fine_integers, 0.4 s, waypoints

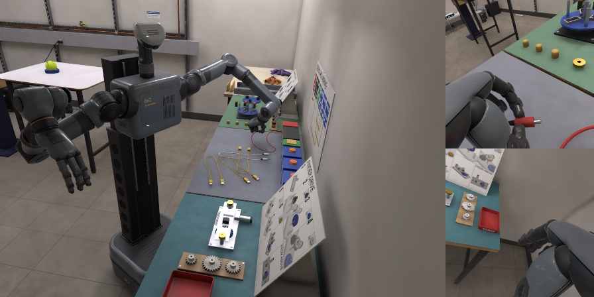R 370 -526 316, 0 0 -100, 100 0 0, 96, tips 17 -13 122, 29 106 123, 6 107 125, -18 107 121. L 291 590 55, 5 37 -93, 99 9 9, 0, tips 17 -33 107, 25 -55 108, 6 -45 63, -14 -43 56. Base. Camera 1128 -827 789, -54 70 -46, 78 63 4
37010,-52559,31580,-22215,-22212,8,9600,1685,-1263,12196,2906,10596,12350,560,10688,12460,-1797,10679,12108,29067,59011,5521,-19317,-21467,-4659,41,1683,-3342,10706,2472,-5547,10837,560,-4520,6336,-1360,-4311,5572,0,0,0

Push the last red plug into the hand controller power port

36996,-52570,31582,-22214,-22213,1,9600,1683,-1258,12197,2905,10594,12351,560,10686,12460,-1797,10676,12109,31341,60676,4997,-24167,-16976,-5332,0,2012,-4140,10311,2472,-4850,10441,560,-4470,6369,-1360,-4309,5665,-3,0,-1
